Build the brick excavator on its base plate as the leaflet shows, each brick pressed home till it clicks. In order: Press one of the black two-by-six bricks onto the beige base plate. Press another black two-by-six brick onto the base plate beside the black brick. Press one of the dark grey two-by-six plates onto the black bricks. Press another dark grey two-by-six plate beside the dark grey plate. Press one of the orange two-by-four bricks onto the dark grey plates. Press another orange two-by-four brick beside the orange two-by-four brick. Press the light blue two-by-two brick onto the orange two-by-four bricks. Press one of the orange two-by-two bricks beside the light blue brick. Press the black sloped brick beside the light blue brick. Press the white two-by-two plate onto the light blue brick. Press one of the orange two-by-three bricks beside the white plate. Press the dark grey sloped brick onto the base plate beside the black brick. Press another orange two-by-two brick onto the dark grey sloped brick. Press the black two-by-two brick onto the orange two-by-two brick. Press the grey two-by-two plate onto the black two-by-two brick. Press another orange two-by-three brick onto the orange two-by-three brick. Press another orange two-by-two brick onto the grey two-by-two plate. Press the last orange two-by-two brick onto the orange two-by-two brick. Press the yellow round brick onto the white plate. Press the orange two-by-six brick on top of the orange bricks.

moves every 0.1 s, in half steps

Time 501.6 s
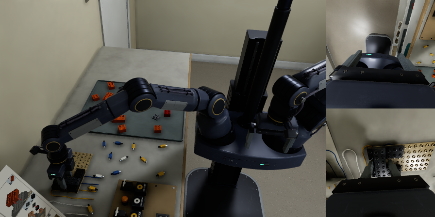C540 R420720402501600500511500599044e489633427 L593662398500600500401500513110e662586430

R502490501
R503482500
R503466500
R503454505
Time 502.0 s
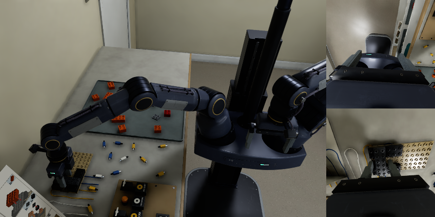C540 R420716402501600500511500599044e489631427 L593662398500600500401500513110e662586430

R508448528
R516454552
R523472576
R527490593
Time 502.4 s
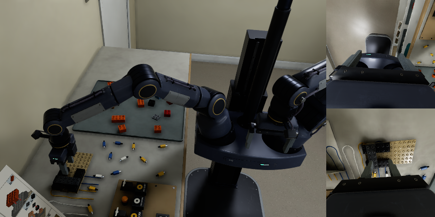C540 R422708411501600500511500599044e493621433 L593662398500600500401500513110e662586430

R527498603
R526498607500498500504
R529500607500496500500
R530500605500492500507
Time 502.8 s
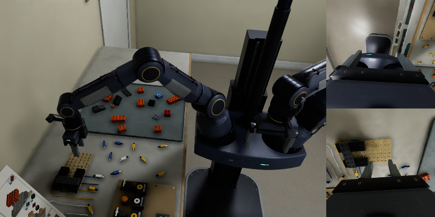C540 R428708433501600500510500600044e496612443 L593662398500600500401500513110e662586430

R530498605500488500500
R530498605500484500509
R530500602501482498500
R528502604501482498509
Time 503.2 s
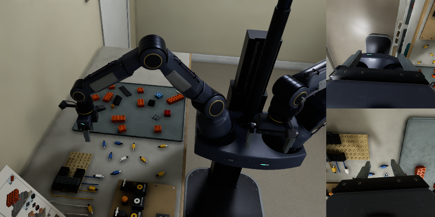C540 R434708455501600500499500600060e499606452 L593662398500600500401500513110e662586430

R527500603500482500500
R528498604500482500509
R528498604500482500500
R528502604500482500509
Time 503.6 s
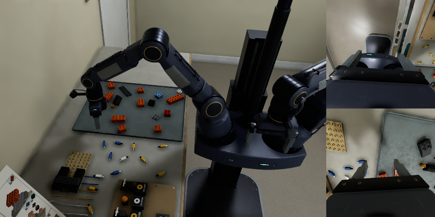C540 R439708476501600500486500599078e500604460 L593662398500600500401500513110e662586430

R527502608502482501500
R529502607502482501509
R528500601500482500500
R530498605501482498509
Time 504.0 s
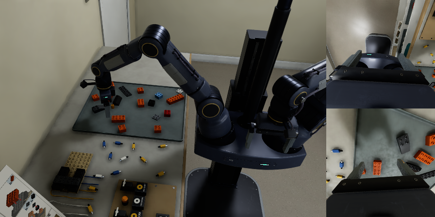C540 R445709499501600500472500596096e500604467 L593662398500600500401500513110e662586430

R530496605501482498500
R528498604500482500505
R527498603500482500500
R526498604502482501500
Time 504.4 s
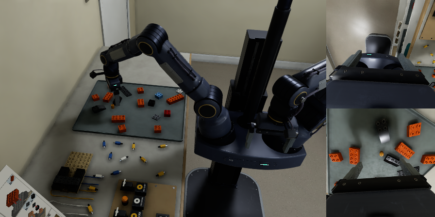C540 R450709521501600500460500592110e498607476 L593662398500600500401500513110e662586430

R525502601500482500500
R527506603500482500500
R528514595500484500500
R525520586502486501500
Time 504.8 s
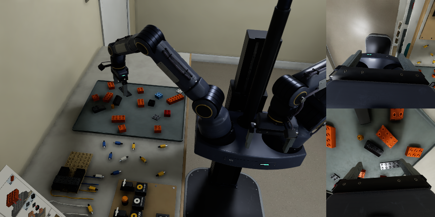C540 R455710540501600500449500586110e495614487 L593662398500600500401500513110e662586430

R521520569502488501500
R516516552502492501500
R510510535
R506506521
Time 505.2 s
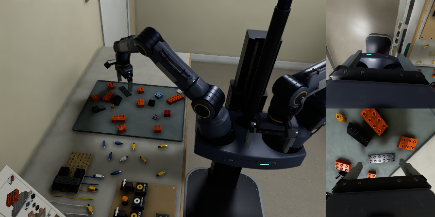C540 R459714554501600501443500582110e494619495 L593662398500600500401500513110e662586430

R505502509
hold
hold
hold
hold
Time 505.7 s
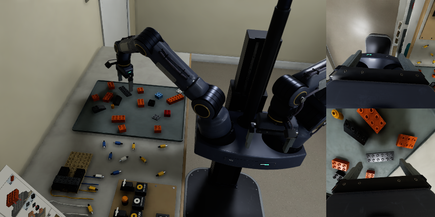C540 R459715555501600501443500582110e494619495 L593662398500600500401500513110e662586430

hold
R500498497
hold
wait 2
R501502498
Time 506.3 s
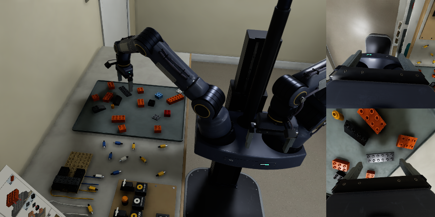C540 R459715555501600501443500582110e494619495 L593662398500600500401500513110e662586430

R500504497
R498510496
R497516495
R498524496
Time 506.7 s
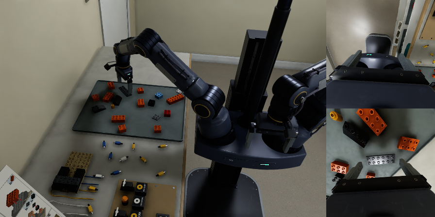C540 R458718554501600501443500582110e493620495 L593662398500600500401500513110e662586430

R500528497499498502500
R501526498
R501520498500500500500
R500514500
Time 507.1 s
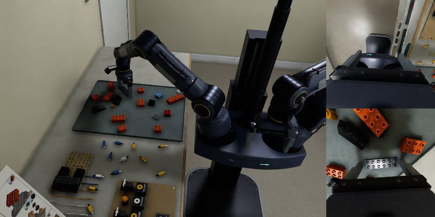C540 R458723554501600500443500582110e492623496 L593662398500600500401500513110e662586430

R500508500
hold
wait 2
R503498503
R505500504500500500460
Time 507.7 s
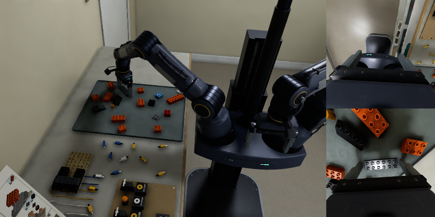C540 R458724554500600501443500582110e492623497 L593662398500600500401500513110e662586430

R503500503500500500460
R502498501500500500460
hold
hold
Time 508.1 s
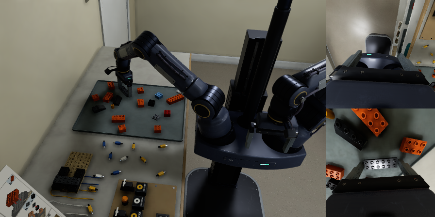C540 R458724554501600500443500582095e492624497 L593662398500600500401500513110e662586430

R503500500500500500460
R501500498500500500490
R501500498500500500490
R501500498500500500490
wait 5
R503492500
R503482500
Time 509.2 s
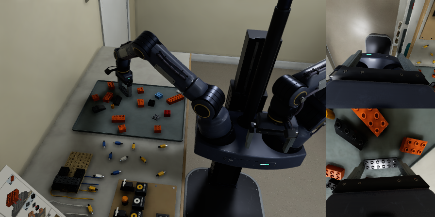C540 R458724554501600500443500582095e492623497 L593662398500600500401500513110e662586430

R501464498
R499452492
R492454465
R483466436500498500500
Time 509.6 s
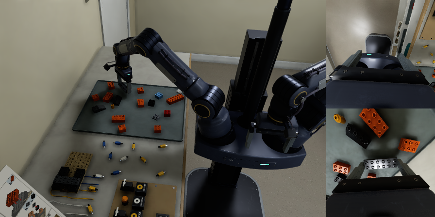C540 R458716551501600500443500582095e494618493 L593662398500600500401500513110e662586430

R476478413500492500500
R473488400500488500500
R473494395500482500500
R471496393500478500500
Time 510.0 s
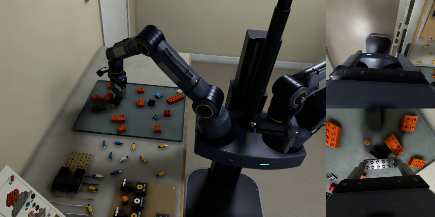C540 R452713531500600501436500577095e496611482 L593662398500600500401500513110e662586430

R475496399499476502500
R476498400497476500500
R476496400500476500500
R476492397500476500500
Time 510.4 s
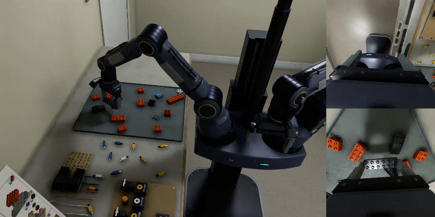C540 R447713512500600500425500566095e498607474 L593662398500600500401500513110e662586430

R474492393500476500500
R476496394500476500500
R476496394499476502500
R476494394497476500500
